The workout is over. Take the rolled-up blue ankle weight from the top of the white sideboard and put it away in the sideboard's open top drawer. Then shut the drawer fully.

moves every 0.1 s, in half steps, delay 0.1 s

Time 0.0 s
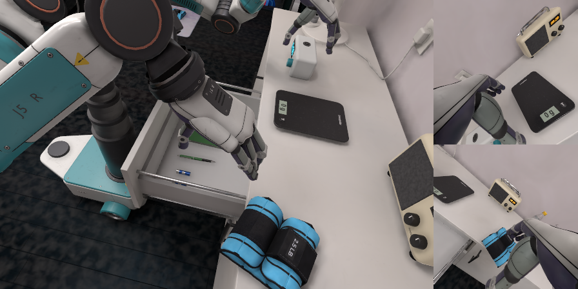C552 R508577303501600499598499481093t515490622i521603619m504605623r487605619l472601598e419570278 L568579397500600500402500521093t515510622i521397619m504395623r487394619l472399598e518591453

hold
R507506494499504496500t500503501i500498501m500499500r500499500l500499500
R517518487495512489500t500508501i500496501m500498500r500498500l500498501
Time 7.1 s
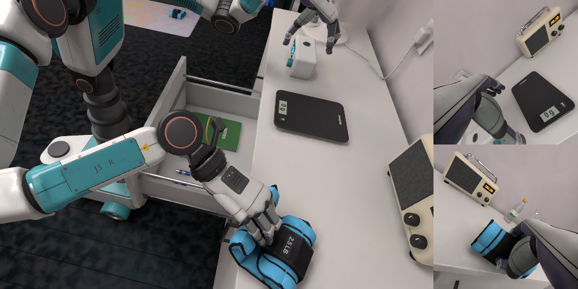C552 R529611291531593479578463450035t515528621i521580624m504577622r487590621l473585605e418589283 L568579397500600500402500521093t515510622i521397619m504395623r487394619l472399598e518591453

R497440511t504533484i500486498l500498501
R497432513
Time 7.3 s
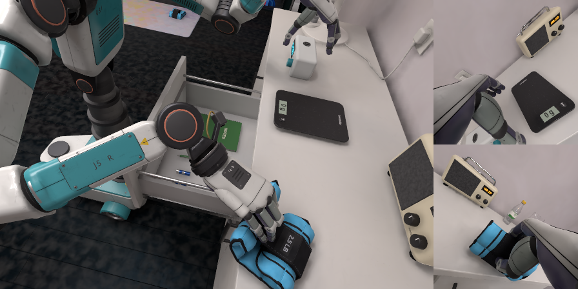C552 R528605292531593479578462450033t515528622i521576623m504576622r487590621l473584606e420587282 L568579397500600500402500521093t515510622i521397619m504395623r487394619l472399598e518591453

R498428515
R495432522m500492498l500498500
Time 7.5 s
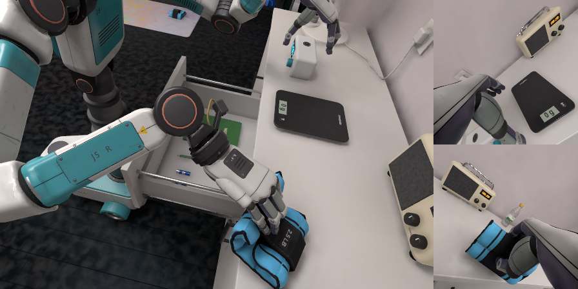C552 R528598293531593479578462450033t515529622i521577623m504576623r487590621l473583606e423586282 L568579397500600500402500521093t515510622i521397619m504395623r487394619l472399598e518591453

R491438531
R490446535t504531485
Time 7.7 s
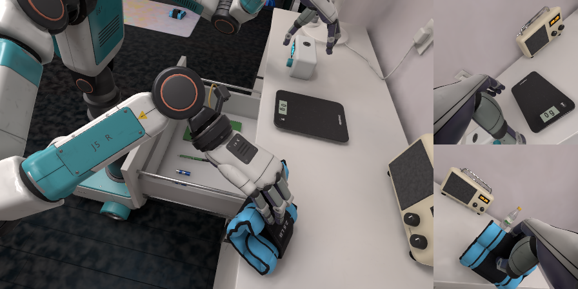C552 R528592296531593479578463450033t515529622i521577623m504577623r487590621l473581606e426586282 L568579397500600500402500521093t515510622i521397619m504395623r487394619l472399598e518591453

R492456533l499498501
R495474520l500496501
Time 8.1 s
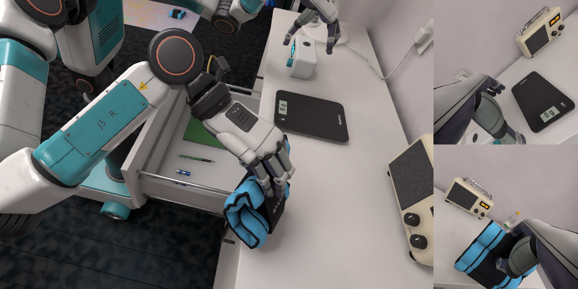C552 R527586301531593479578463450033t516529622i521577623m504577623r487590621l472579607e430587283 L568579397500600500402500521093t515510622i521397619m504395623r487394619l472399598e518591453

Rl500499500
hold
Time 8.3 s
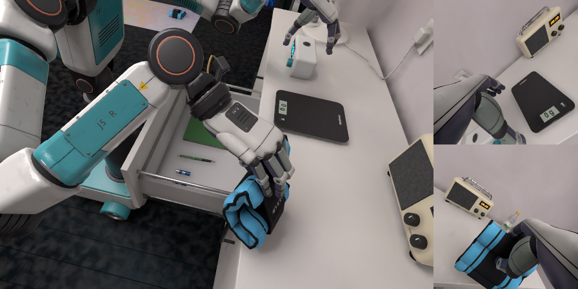C552 R527586301531593479578463450033t516529622i521577623m504576623r487590621l473579607e430587283 L568579396500600500402500521093t515510622i521397619m504395623r487394619l472399598e518591453

R497490503498500499500
Rt502530486m500493499
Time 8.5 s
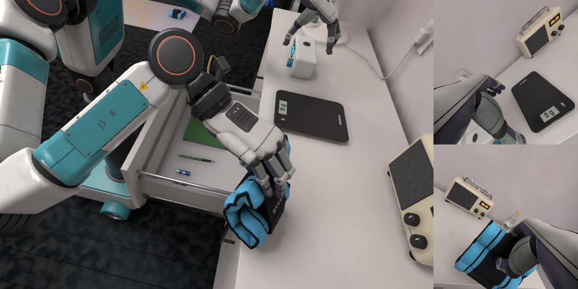C552 R527586301531593479578463450033t516528622i521577623m504576623r487590621l473578607e430587283 L568579397500600500402500521093t515510622i521397619m504395623r487394619l472399598e518591453

R497490503
hold
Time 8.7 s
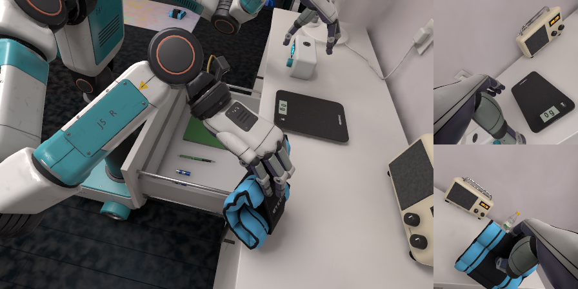C552 R527585301531593479578462450033t516528622i521577623m504576623r487590621l473578607e430586283 L568579397500600500402500521093t515510622i521397619m504395623r487394619l472399598e518591453

hold
R491490523500496502500
R485492547501490506500
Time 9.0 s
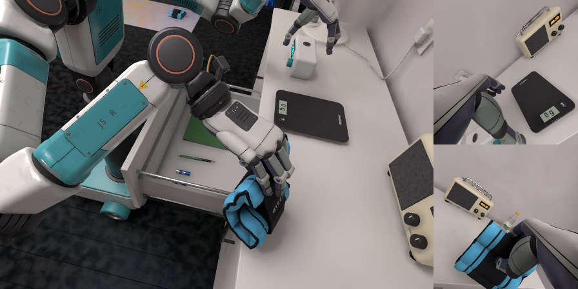C552 R527585301531593479578462451033t516528622i521577623m504576623r487590621l473578607e431587283 L568579397500600500402500521093t515510622i521397619m504395623r487394619l472399598e518591453

R479492571505484511500
R474490587506480515500e539502509
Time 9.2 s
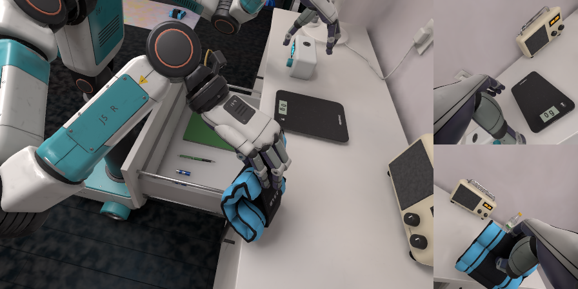C552 R525586308529594481582466454033t516528622i521577623m504576623r487590621l473578607e434588284 L568579397500600500402500521093t515510622i521397619m504395623r487394619l472399598e518591453

R472490594506478515500
R468492596506478517500e550494510
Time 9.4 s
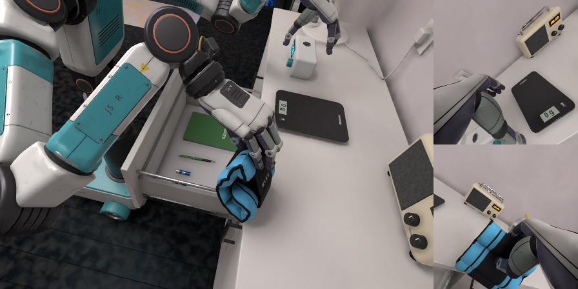C552 R522585318525596486587472460033t516528622i521577623m504576623r487590621l473578607e439588285 L568579397500600500402500521093t515510622i521397619m504395623r487394619l472399598e518590453

R470502596507476519500t502531485e547476505
R474510595507476519500e541466500
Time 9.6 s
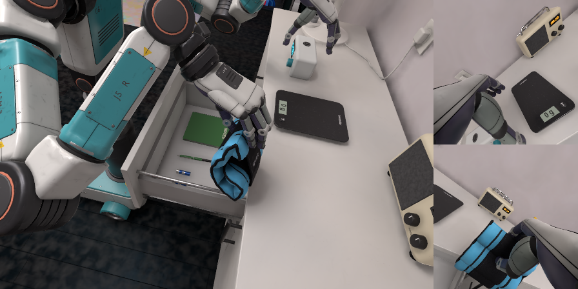C552 R518586329519598491592479468033t516528622i521577623m504576623r487590621l473578607e444586286 L568579397500600500402500521093t515510622i521397619m504395623r487394619l472399598e518591453

R479530583509480520500e536480505
R486548569510484524500e529494507
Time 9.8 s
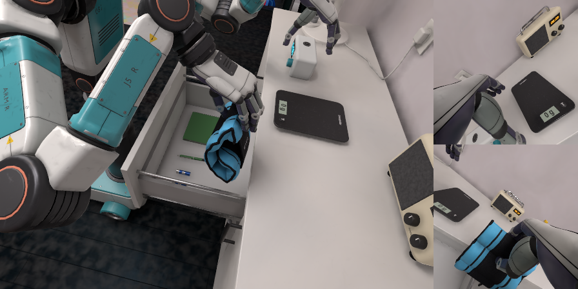C552 R516588339513599494596486475033t516529622i521577623m504577623r487590621l473578607e448583287 L568579397500600500402500521093t515510622i521397619m504395623r487394619l472399598e518591453

R491570548509490527500e516506506
R494584526507496527500
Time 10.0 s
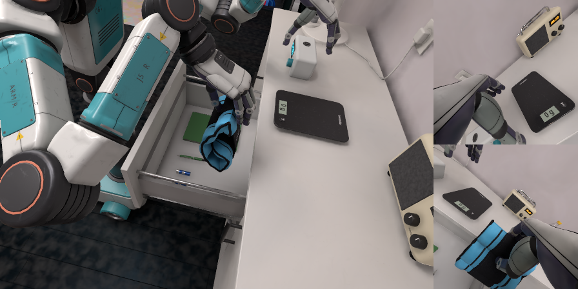C552 R514594345506600498598494479033t515529622i521577623m504577623r487590621l473578607e450583287 L568579397500600500402500521093t515510622i521397619m504395623r487394619l472399598e518591453

R497594513504500526500
R503594503504500524500
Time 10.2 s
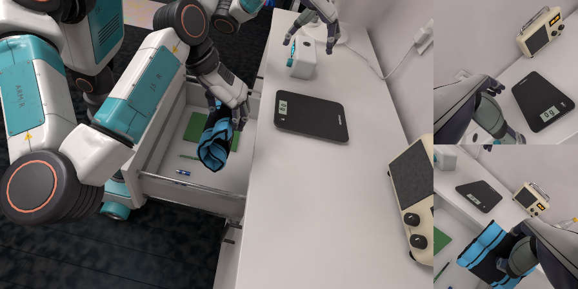C552 R513606348493600501598508481033t515529622i521577623m504577623r487590621l473578607e450588289 L568579397500600500402500521093t515510622i521397619m504395623r487394619l472399598e518591453

R506592499505500519500
R507588496503500514500e486528503
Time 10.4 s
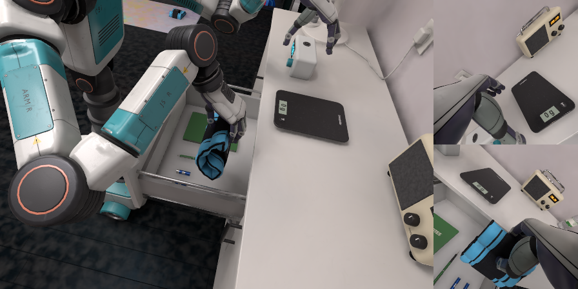C552 R514615348486599502597515481033t515529622i521577623m504577623r487590621l472579607e449590290 L568579397500600500402500521093t515510622i521397619m504395623r487394619l472399598e518591453

R514584497502500508500t502530486i499485498m501491498l501498500
R520578497
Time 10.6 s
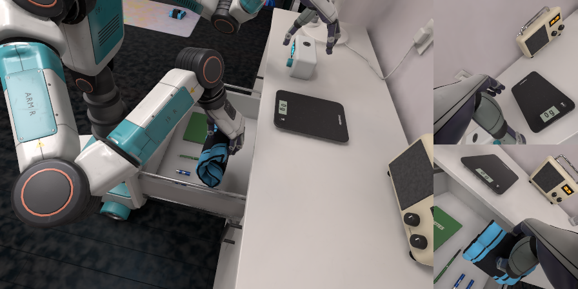C552 R514629348479598504596521482033t515529622i521578623m504577623r487590621l472579607e447595291 L568580397500600500402500521093t515510622i521397619m504395623r487394619l472399598e518591453

R518574500
R511572501
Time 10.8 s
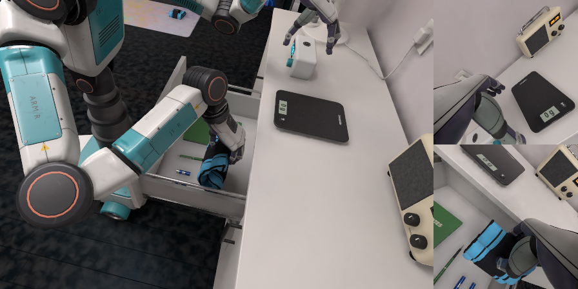C552 R516636348478597504596522482033t515529622i521578623m504577623r487590621l473579607e447597292 L568579397500600500402500521093t515510622i521397619m504395623r487394619l472399598e518591453

R499558502
R486542501
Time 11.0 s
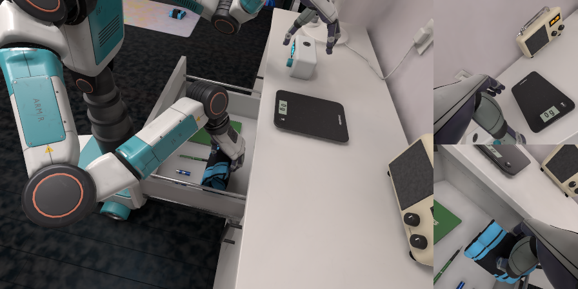C552 R518645348478597504596522482033t515530622i521578623m505577623r487590621l473579607e446601293 L568579397500600500402500521093t515510622i521397619m504395623r487394619l472399598e518591453

R474540502t502528487i500484498m500491498
R470542505
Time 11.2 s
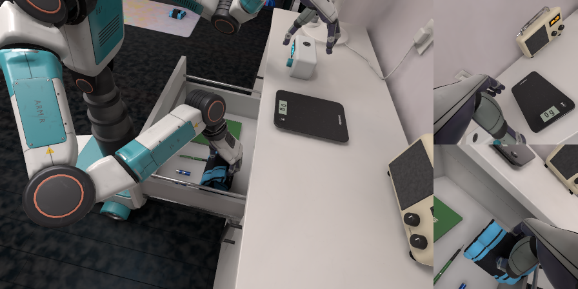C552 R516652348479598504596522481033t515530621i521578623m505577623r487590621l473579607e442603293 L568579397500600500402500521093t515510622i521397619m504395623r487394619l472399598e518591453

R469538508
R467538506
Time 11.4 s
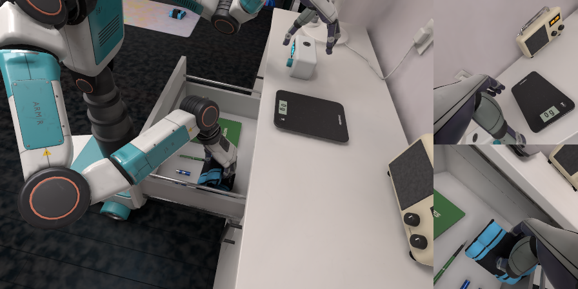C552 R514655349479598504596522482033t516530621i521578623m504577623r487590621l473579607e441604293 L568579397500600500402500521093t515510622i521397619m504395623r487394619l472399598e518591453

R470536503
R475532500t501522492i500488499m500494499
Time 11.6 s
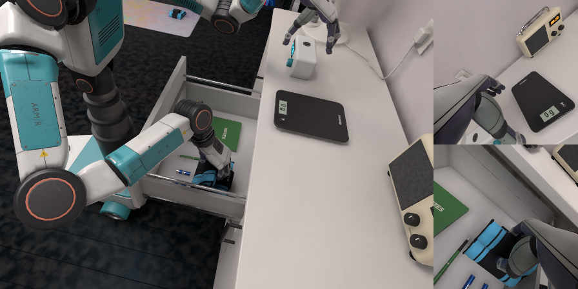C552 R509661350478598504596522482033t516530621i521578623m504577623r487590621l473579607e437606293 L568579397500600500402500521093t515510622i521397619m504395623r487394619l472399598e518591453

R487516499t500508498i500496500m500498500l500499500
R496504499t500500499i500501500m500501500l500501500
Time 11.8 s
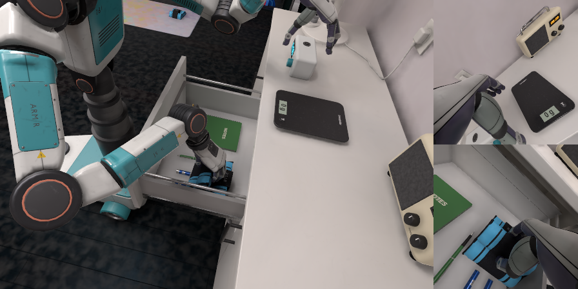C552 R507664350479598504596521482033t516529622i521578623m504577623r488590621l473578607e436606293 L568579397500600500402500521093t515510622i521397619m504395623r487394619l472399598e518591453

Rt500500499r500501500
Rt500500499i500501500m500502500r500502500
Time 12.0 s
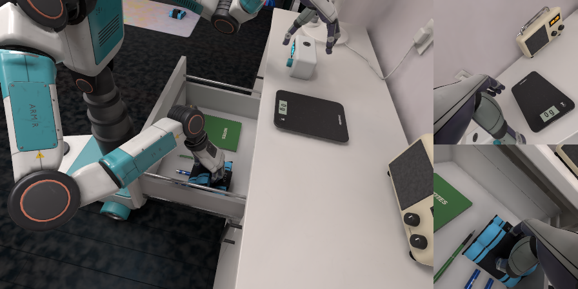C552 R507664350479598503596521482036t516527622i521579623m504577623r488590621l473579607e436606293 L568579397500600500402500521093t515510622i521397619m504395623r487394619l472399598e518591453

Rt500501500i500501500r500503500l500502500
Rt500499500i500502500m500501500r500506500l500503499
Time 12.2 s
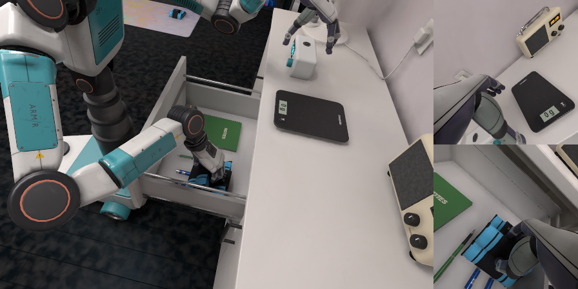C552 R507664349479598503596521481039t516527622i521581623m504580624r488590621l473580607e436606293 L568579397500600500402500521093t515510622i521397619m504395623r487394619l472399598e518591453

Rt500491500i499505500m500505499r500510500l500506499
R498498500t500485500i499509499m500508499r500513499l500507498
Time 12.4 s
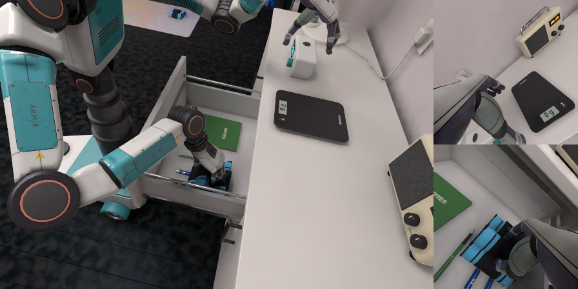C552 R507664350479598504596521481041t516526622i521582623m504582624r488591621l473582606e436606293 L568579397500600500402500521093t515510622i521397619m504395623r487394619l472399598e518591453

Rt499484500i499512498m500510498r500514498l499506498
Ri500509498m499507499r500512497l499503499
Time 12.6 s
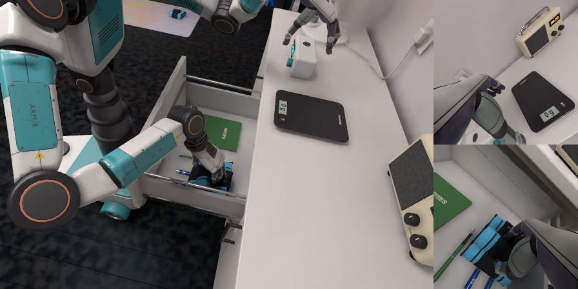C552 R507664349479598504596521481052t516520622i521587623m504587623r488596621l473585605e436606293 L568579397500600500402500521093t515510622i521397619m504395623r487394619l472399598e518591453

Ri500506499m499504499r500510497
Rr499510496
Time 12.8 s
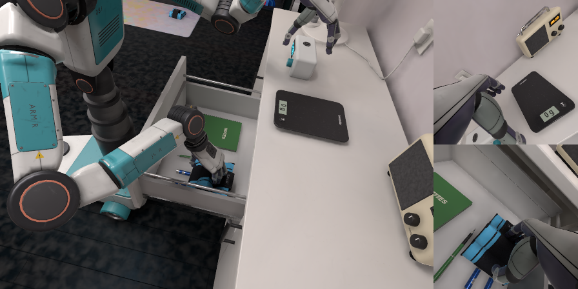C552 R507664350479598504596522481070t515510622i521596621m504595622r488604620l473588605e436606293 L568579397500600500402500521093t515510622i521397619m504395623r487394619l472399598e518591453

Ri500499500m500497500
Ri501497500m500495501l500499500
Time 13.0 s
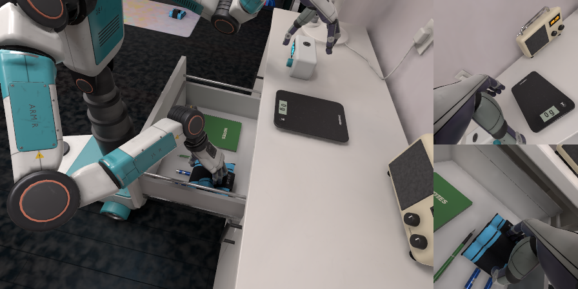C552 R507664350479598504596522481073t515509622i521598621m504597622r488607619l473588604e436606293 L568579397500600500402500521093t515510622i521397619m504395623r487394619l472399598e518591453

Ri501496500m500493501r500501500
Ri501495501m500493501r500498501
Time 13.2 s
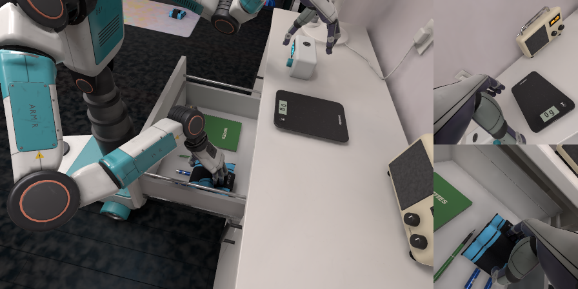C552 R507664349479598504596522481073t515509622i521597621m504596622r487611617l473588604e436606293 L568579397500600500402500521093t515510622i521397619m504395623r487394619l472399598e518591453

Ri500494501m500492501r500495502
Ri500492502m500492501r500495502
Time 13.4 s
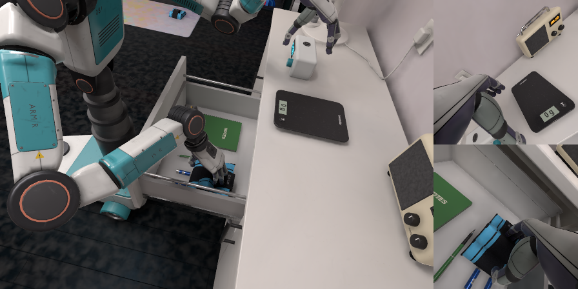C552 R507664349479598504596521481070t515509622i521594621m504594623r487611617l473587604e436606293 L568579397500600500402500521093t515510622i521397619m504395623r487394619l472399598e518591453

Ri500491501
Ri499491501m501494500r500498501
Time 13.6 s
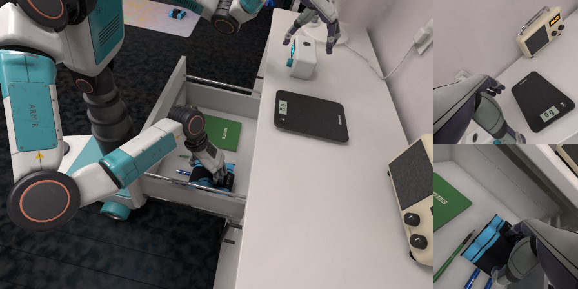C552 R507664349479598504596521481068t515509622i521592622m504592623r487608618l473587604e436606293 L568579397500600500402500521093t515510622i521397619m504395623r487394619l472399598e518591453

Ri499490501
Ri499488501
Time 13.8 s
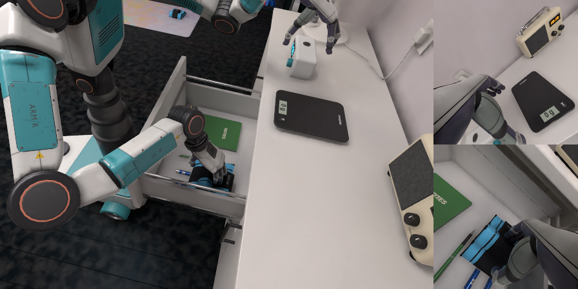C552 R507664349479598504596521481065t515509622i521589622m504589623r487606619l473587604e436606293 L568579397500600500402500521093t515510622i521397619m504395623r487394619l472399598e518591453

Ri500488501
Ri500490501r500499500
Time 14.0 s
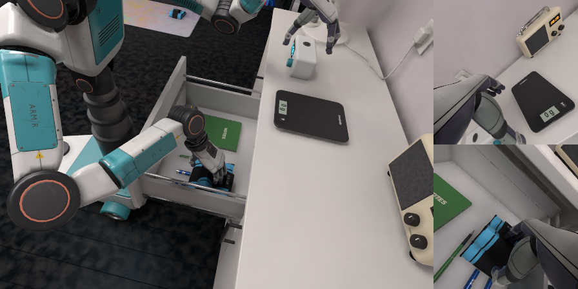C552 R507663349479598504596521481063t515509622i521586623m504588623r487606619l473587604e436606293 L568579397500600500402500521093t515510622i521397619m504395623r487394619l472399598e518591453

hold
Rm500502500r500500499
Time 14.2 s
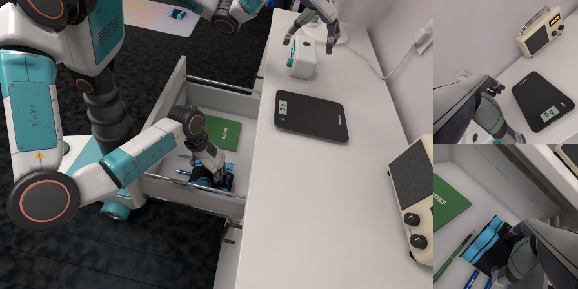C552 R507663349479598504596521481061t515509622i521585623m505587623r487606619l473587604e436606293 L568579397500600500402500521093t515510622i521397619m504395623r487394619l472399598e518591453

R494500501t500498500i499495500m499506500r500499500l500502500
R494482501i499496500r500498500
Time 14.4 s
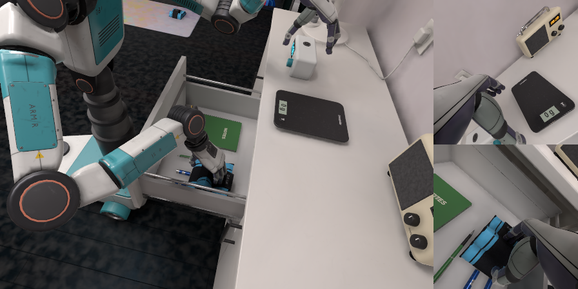C552 R507663349479598504596521481062t515509622i521585623m505587623r487605619l473587604e436606293 L568579397500600500402500521093t515510622i521397619m504395623r487394619l472399598e518591453

R496458501t500496501i499498500m500505500r500499500l500503499
R498434500t500495500i500502499m500504499r500501500l499504499
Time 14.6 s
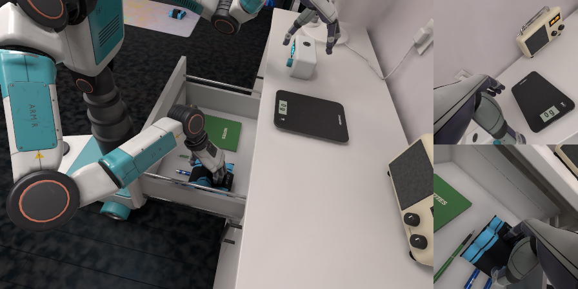C552 R507662350479598504596521481065t515508622i521584623m504591623r487604619l473589604e436606293 L568579397500600500402500521093t515510622i521397619m504395623r487394619l472399598e518591453

R500418502t500497500i501509499m500501500r500501500l500502499
R498410500t501497500i501513498m500502500l500503499
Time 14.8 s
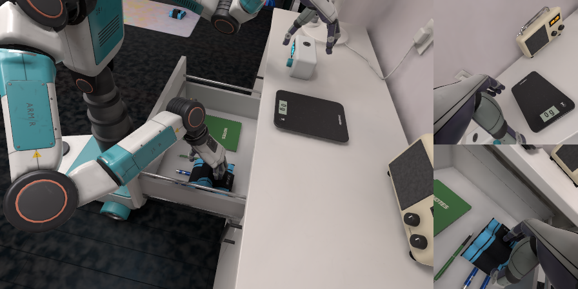C552 R506653350479598504596521481069t514505622i520584623m504594623r487604619l472591604e438602291 L568579397500600500402500521093t515510622i521397619m504395623r487394619l472399598e518591453

R498404500m500500501
R499398494i500505499m500499500
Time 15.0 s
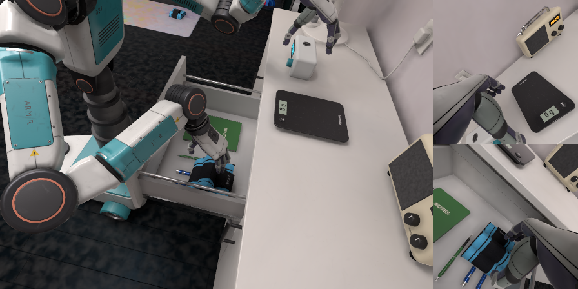C552 R506645350479598504596521481073t515504622i521590622m504594623r487605619l472592603e439601291 L568579397500600500402500521093t515510622i521397619m504395623r487394619l472399598e518591453

R496400484i500501500m500498500r500499500
R486428452503500497500t500499500m500500499
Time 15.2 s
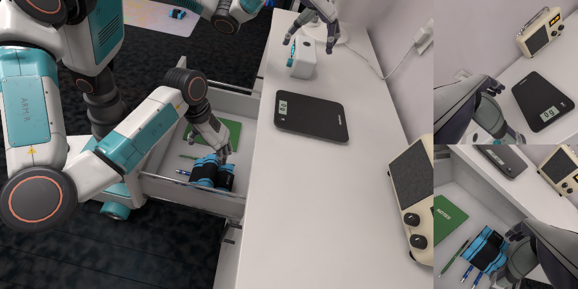C552 R506631349479598504596521481077t515502622i521595621m504594623r487604619l472593603e442595289 L568579397500600500402500521093t515510622i521397619m504395623r487394619l472399598e518591453

R475464417506498492500m500500499r500499500
R471492400506498490500t500498500i500501500m500502500r500501500l500501499
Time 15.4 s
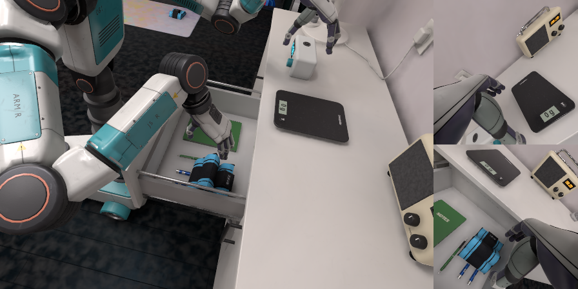C552 R505624342481598505596520482077t515502622i521595621m504593623r487604619l473593603e431587283 L569580397500600500402500520093t515510622i521397619m504395623r487394619l472399598e518591453

R472506396505498488500t500497500m500503501l499502499 L498496500
R474510397505498488500t500498500r501500500 L500498502
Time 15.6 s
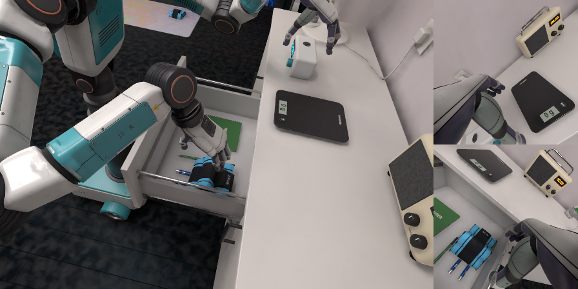C552 R501624331485599507597516483079t515501622i521596621m504594623r487604619l473594602e417575279 L568579396500600500402500521093t515510622i521397619m504395623r487394619l472399598e518591453

R473512400505500488500t500498500m500502500r500499500
R468512403507500488500t500498500m500501500l500502499e426372510
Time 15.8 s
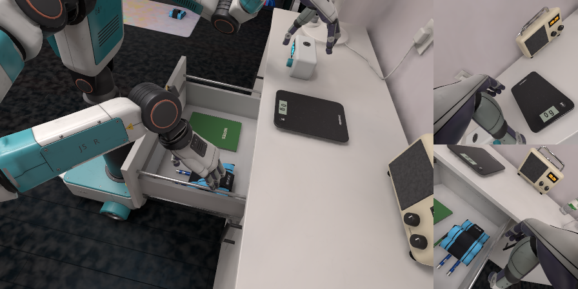C552 R499625322488599509598513484081t515500622i521596621m504596623r487604619l472595602e411567278 L568579396500600500402500521093t515510622i521397619m504395623r487394619l472399598e518591453

R458514407507498486500t500497500i500501500m500502500r500501500
R447518420508498484500i500502500m500502500r500501500l500502499 L500500502
